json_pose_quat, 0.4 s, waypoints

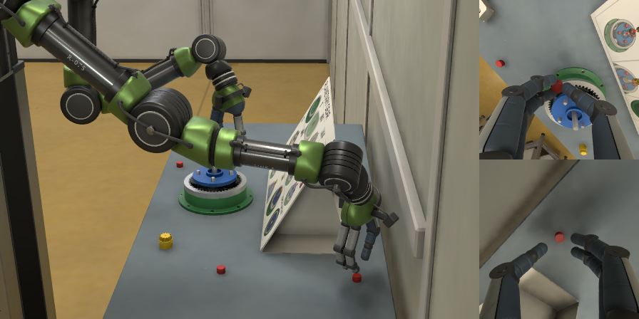R 743 -197 51, 0 0 -100, -53 -85 0, 34, tips 0 -26 145, 12 25 146, -12 25 147. L 402 231 114, -8 5 -100, 84 -54 -9, 6, tips 0 12 145, 12 -12 147, -12 -11 146. Base. Camera 748 -1570 852, -16 91 -39, 99 16 -2
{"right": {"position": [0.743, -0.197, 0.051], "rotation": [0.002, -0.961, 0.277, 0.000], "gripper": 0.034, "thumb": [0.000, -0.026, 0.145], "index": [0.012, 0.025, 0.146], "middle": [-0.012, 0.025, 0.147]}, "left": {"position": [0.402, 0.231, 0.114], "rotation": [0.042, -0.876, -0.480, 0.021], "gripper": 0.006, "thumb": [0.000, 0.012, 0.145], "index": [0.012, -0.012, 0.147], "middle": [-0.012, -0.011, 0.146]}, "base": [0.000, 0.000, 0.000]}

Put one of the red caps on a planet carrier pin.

{"right": {"position": [0.743, -0.196, 0.052]}, "left": {"position": [0.394, 0.193, 0.113], "rotation": [0.043, -0.869, -0.492, 0.022], "gripper": 0.000, "thumb": [0.000, 0.001, 0.141], "index": [0.012, 0.000, 0.142], "middle": [-0.012, -0.002, 0.143]}, "base": [0.001, 0.000, 0.000]}
